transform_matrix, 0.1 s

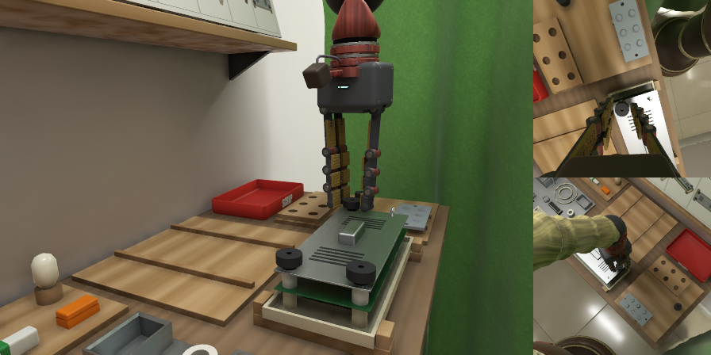R 496 -247 908, -1 0 -100, -59 80 0, 33. Camera 705 248 1056, -16 -96 -22, -98 18 -3
matrix: -0.805 -0.593 -0.005 0.496 -0.593 0.805 0.002 -0.247 0.003 0.005 -1.000 0.908; gripper: 0.033

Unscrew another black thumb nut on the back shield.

matrix: -0.993 -0.120 -0.005 0.496 -0.120 0.993 0.005 -0.248 0.004 0.006 -1.000 0.908
